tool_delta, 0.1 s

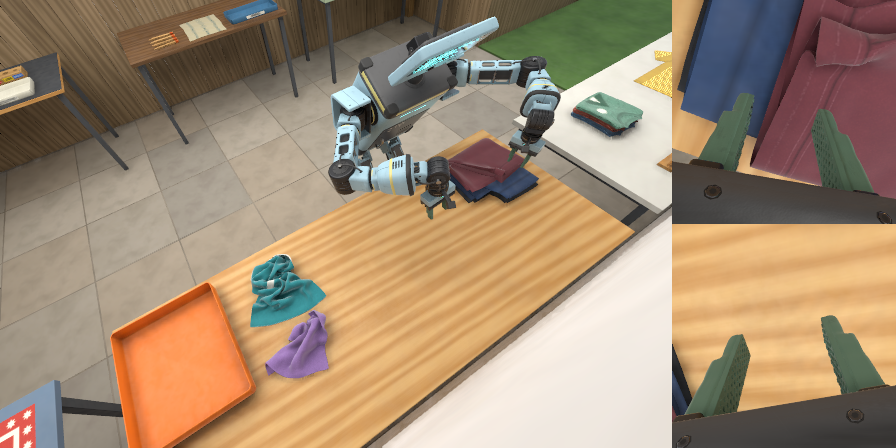R 297 922 671, 18 98 -1, -84 15 -52, 55. L 681 970 942, 0 100 0, -71 0 70, 45. Base. Camera 1874, -7 82 56, 100 8 0

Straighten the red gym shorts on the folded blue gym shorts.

R500500500 L499500505500500512500 B500500500
